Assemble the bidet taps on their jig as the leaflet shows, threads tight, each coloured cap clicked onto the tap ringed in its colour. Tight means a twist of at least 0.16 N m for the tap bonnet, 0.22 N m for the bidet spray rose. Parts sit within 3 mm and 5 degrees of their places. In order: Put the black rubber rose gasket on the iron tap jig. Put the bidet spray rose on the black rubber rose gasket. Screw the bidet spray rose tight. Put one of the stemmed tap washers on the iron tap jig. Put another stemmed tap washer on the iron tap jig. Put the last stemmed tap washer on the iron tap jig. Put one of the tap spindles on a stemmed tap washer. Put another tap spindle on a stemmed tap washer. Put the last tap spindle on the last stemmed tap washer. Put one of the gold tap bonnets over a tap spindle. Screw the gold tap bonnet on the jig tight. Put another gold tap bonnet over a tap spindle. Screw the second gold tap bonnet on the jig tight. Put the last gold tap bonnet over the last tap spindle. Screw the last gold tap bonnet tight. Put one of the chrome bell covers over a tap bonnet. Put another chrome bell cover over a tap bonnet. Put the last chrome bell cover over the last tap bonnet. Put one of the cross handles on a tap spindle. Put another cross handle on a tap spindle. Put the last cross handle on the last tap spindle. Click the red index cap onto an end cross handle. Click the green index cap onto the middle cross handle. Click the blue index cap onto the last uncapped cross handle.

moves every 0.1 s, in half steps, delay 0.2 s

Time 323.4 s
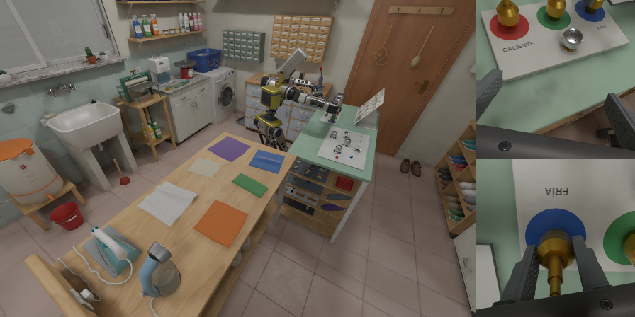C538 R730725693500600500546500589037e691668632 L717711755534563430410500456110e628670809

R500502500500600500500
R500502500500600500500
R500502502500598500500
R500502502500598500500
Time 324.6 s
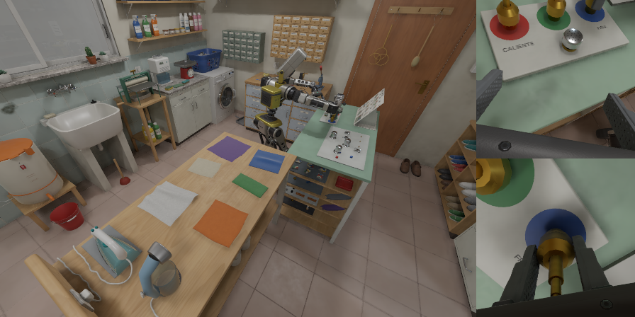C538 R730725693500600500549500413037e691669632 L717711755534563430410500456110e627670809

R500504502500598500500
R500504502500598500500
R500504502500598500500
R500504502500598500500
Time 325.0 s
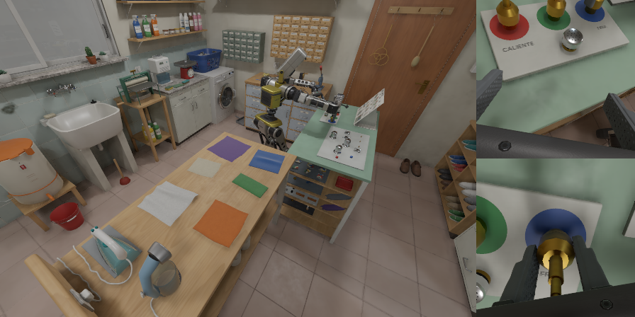C538 R730725693500600500476500403037e691669632 L717711755534563430410500456110e628670809

R500504500500600500500
R500504500500600500500
R500504500500598500500
R500504502500594500500e502496501
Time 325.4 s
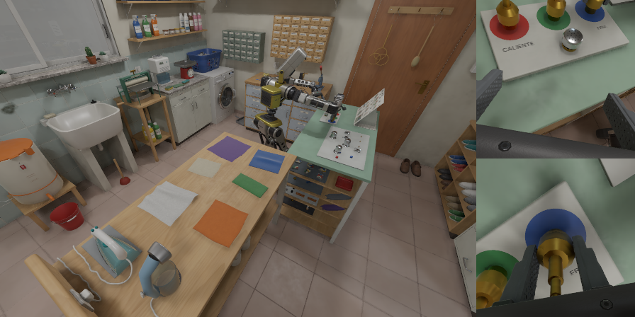C538 R730725692500600500411500454037e691670632 L717711755534563430410500456110e627670809

R500504502500578500500
R500504500500556500500
R500504500500530500500
R500504500500510500500
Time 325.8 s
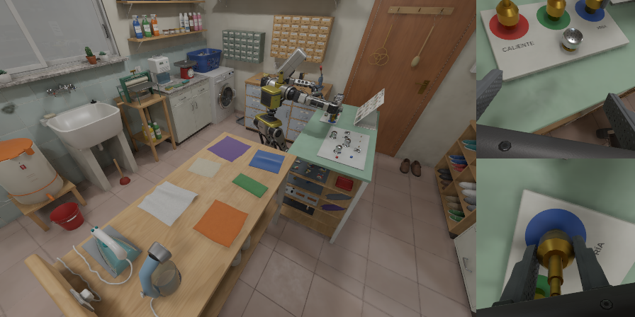C538 R730725692500600500400500510037e691669632 L717711755534563430410500456110e627670809

hold
hold
R500504500500500500515
R500504500500500500514
hold
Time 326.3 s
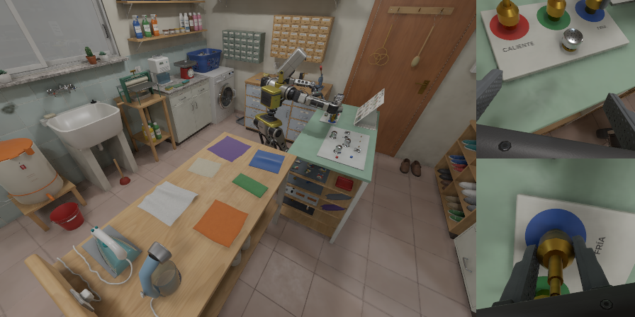C538 R730725692500600500401500515037e691669632 L717711755534563430410500456110e627670809

hold
R500500500500482500500
R500500502500452500500
R500500502500424500500
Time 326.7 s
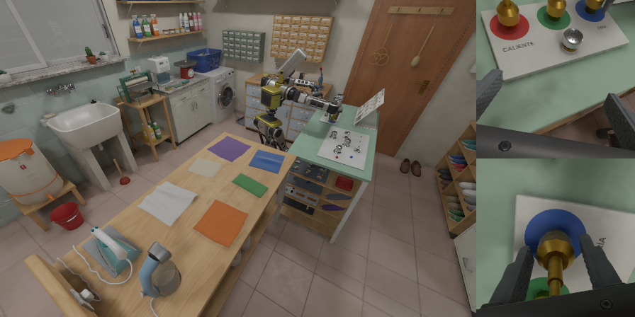C538 R730726693500600500401500513051e691670632 L717711755534563430410500456110e627670809

R502500500500408500500
R500500500500400500500
R500498500500398500500
R500498500500398500500
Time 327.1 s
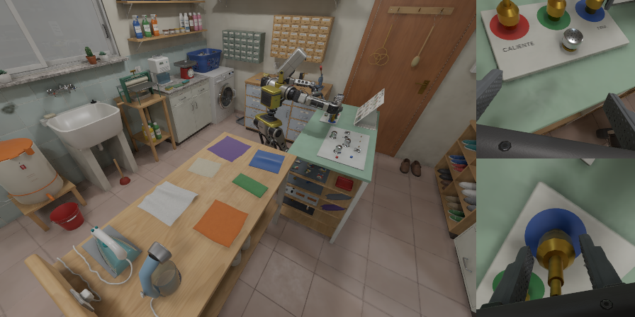C538 R730726693500600500407500464051e691670632 L717711755534563430410500456110e627670809

R500500500500398500500
R500500500500396500500e500492498
R500500500500396500500
R500500500500398500500
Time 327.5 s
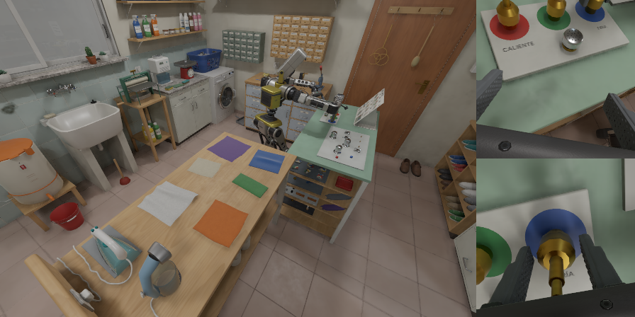C538 R730726693500600500467500406051e691669632 L717711755534563430410500456110e627670809

R500500500500398500500
R500498500500398500500
R498500500500398500500
R500500500500398500500
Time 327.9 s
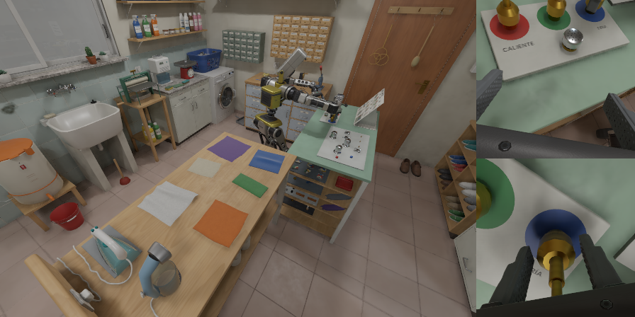C538 R730726693500600500543500410051e691669632 L717711755534563430410500456110e628670809

R500500500500398500500
R500500500500398500500
R500500500500398500500
R500500500500398500500
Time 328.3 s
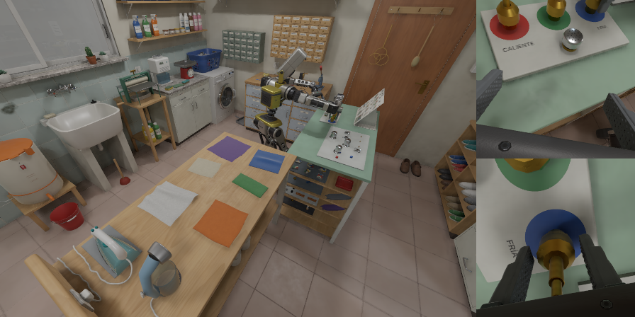C538 R730726693500600500590500457051e691669632 L717711755534563430410500456110e628670809

R500500500500398500500e500492498
R500500500500398500500
R500498500500398500500
R500500498498398500500
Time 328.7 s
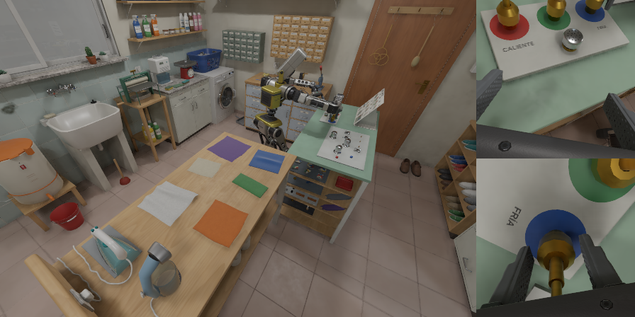C538 R730726693501600500591500541051e691668632 L717711755534563430410500456110e627670809

R500500498498398500500
R500500500500398502500
R500500500500398502500
R500500500500402500500
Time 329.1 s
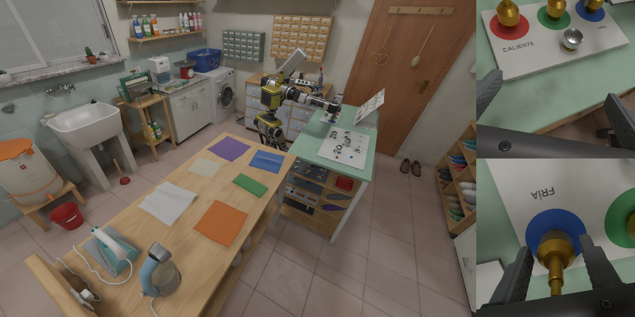C538 R730725693500600499537500593051e691669632 L717711755534563430410500456110e627670809

R500500500500412500500
R500500500500438500500
R500500500500472500500
hold
